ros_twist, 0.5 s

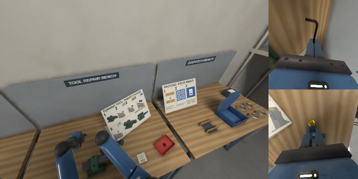R 387 166 99, 4 -9 -100, -93 -37 0, 18. L 478 395 136, 68 9 -72, 72 9 69, 6. Base. Camera 117 4 860, 79 4 -62, 5 -100 0

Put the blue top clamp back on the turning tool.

right_twist: {linear: {x: 0.001, y: 0.000, z: -0.012}, angular: {x: 0.00, y: 0.00, z: 0.00}}
right_gripper: {position: 0.012}
left_twist: {linear: {x: 0.000, y: 0.000, z: 0.000}, angular: {x: 0.00, y: 0.00, z: 0.00}}
left_gripper: {position: 0.000}
cmd_vel: {linear: {x: 0.000, y: 0.000}, angular: {z: 0.000}}
